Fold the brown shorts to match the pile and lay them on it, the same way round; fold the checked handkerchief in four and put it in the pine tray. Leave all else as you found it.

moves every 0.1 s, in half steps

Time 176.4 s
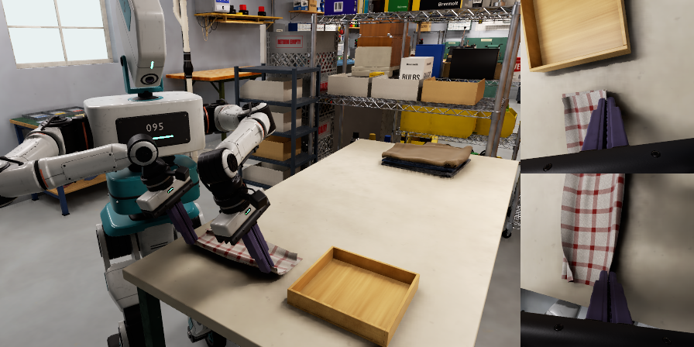C521 R453621457529595515442530424002e362569424 L503622424536592513444533424002e495553489

R491510487 L491510485
R493506488 L493506488502500498500
R498504494 L498504494
hold
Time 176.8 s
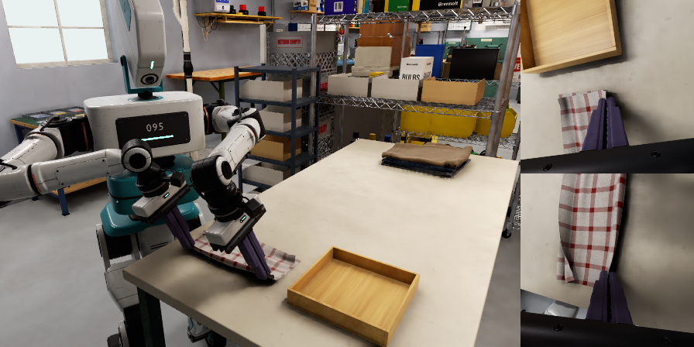C521 R452622455529594516442531425002e360570424 L502624422537592514444535425002e489555486

hold
hold
hold
R498496500502500500518 L500498502500500500518
R496494498 L498496502502500502500
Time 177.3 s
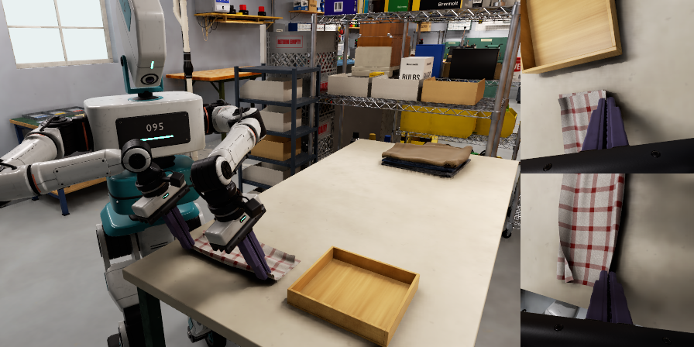C521 R452622455529594517442531425002e359570424 L502623422537592514444534425002e490555487

R496496496
L498500498500500500500
R496498494 L496500494498500500500
R491498489496500502500 L491498489496500502500
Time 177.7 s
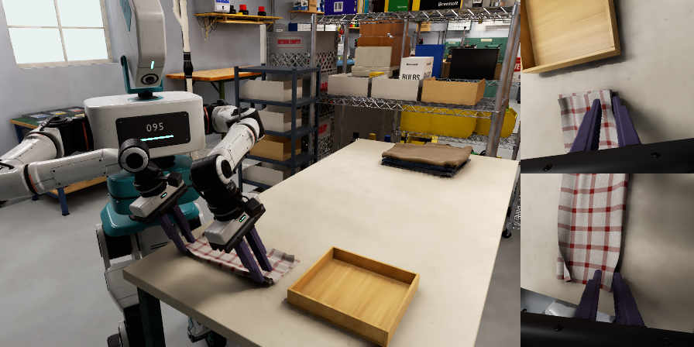C521 R451622454529594517442531425020e358570424 L501623421537592514444534425020e489555486

R489496483494500504500 L487496485494500504500
R487494483492500505500 L487494483492500505500
R489486485490500507500 L489486483490500507500
R493478490488500507500 L491478489491500509500
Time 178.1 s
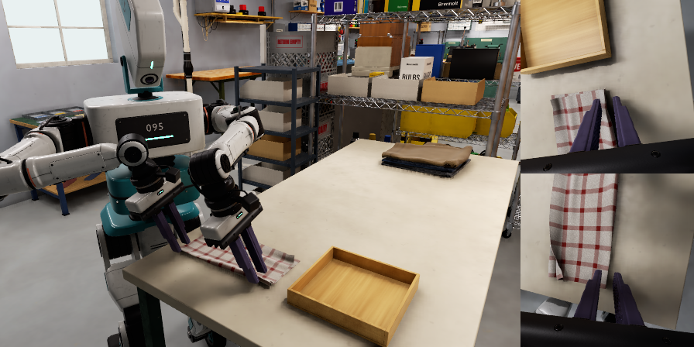C521 R448619450525596510440524423020e358567424 L498621417532594508442527423020e489554486

R504470502487500509500 L502468502489500509500
R509466511487500511500 L511464511487500509500
R507476510 L509476509490500507500
hold
